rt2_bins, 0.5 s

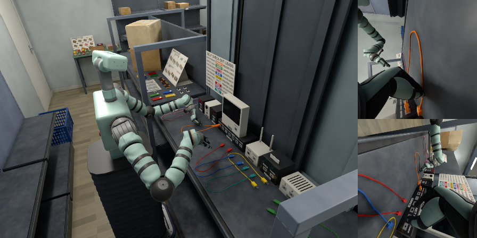R 435 -258 118, 67 -18 -72, 25 97 0, 14, tips 13 21 104, 13 58 106, 6 36 62. L 551 89 11, 58 -41 -70, 57 82 -1, 0, tips 12 -36 105, 13 -47 106, 5 -37 62. Base. Camera -10 -1087 882, 27 80 -53, 93 -36 -7

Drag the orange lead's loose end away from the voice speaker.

0 128 128 128 128 128 128 210 128 128 128 128 128 128 128 128 128 106 162 130 128 128 128 255 128 126 127 128 130 127 128 128 125 128 128 128
